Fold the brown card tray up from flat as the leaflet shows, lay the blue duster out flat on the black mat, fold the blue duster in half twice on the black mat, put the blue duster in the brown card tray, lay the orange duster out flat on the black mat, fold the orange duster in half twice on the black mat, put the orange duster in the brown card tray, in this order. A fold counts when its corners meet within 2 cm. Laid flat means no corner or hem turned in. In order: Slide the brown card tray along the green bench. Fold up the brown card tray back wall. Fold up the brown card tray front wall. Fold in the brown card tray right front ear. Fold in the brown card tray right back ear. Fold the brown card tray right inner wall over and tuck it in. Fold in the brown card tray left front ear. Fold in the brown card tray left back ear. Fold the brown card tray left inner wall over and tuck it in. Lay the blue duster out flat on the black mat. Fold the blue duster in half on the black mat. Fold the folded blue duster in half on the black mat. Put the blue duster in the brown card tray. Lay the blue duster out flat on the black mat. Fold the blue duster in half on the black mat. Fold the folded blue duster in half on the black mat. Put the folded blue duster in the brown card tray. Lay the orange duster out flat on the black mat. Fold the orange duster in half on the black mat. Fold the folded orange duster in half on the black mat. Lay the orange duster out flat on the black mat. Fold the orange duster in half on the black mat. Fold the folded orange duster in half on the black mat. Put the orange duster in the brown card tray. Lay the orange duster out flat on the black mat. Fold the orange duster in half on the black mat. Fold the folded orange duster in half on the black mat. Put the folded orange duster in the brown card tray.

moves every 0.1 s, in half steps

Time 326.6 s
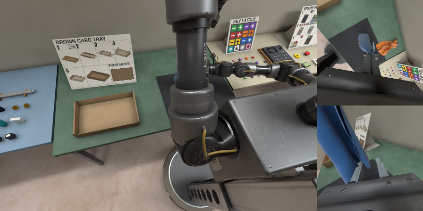C561 R554670412405523523524500597034e681643386 L552608401495598520544484588002e517521337

hold
hold
hold
hold
R500500500500500500484
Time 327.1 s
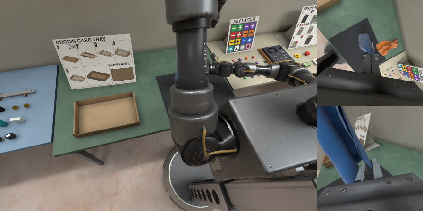C561 R553670412405523523524500597016e681643386 L552608401495598520544484588002e517521337

hold
hold
R498500500
hold
hold
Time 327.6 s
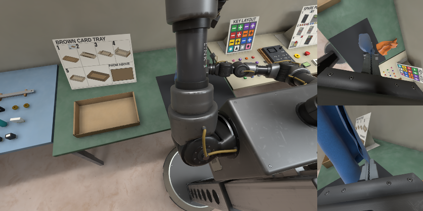C561 R553670412405523523524500597002e681644386 L552608401495598520544484588002e517521337

hold
hold
hold
hold
R513490497499498494500e512474511 L495498495498504500500
R528480494499494485500 L492500488494508499500
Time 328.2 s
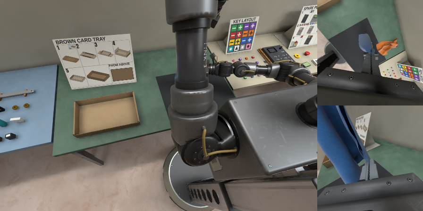C561 R553670412405523523524500597002e681642386 L552608401495598520544484588002e517521337

R545466490497490475500 L488500479492512498500
R555460482495486468500 L486502472488516497500
R562452479496484464500 L483506465488520497500
R562452477496484462500 L482512459486520497500e460508495
R561454475494484462500 L482518453486520497500
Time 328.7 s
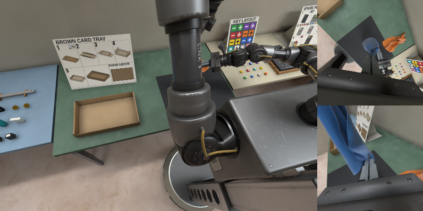C561 R567659408413547512513498599002e690620393 L548609393500599511556491582002e510521335

R559454472494484462500 L481522449486520497500
R557452466494484462500 L482526445488518497500
R556450461494484462500 L482530443488518497500
R555448455494484462500e488390508 L484532441488518497500
R554450453494484462500 L486532442488518497500
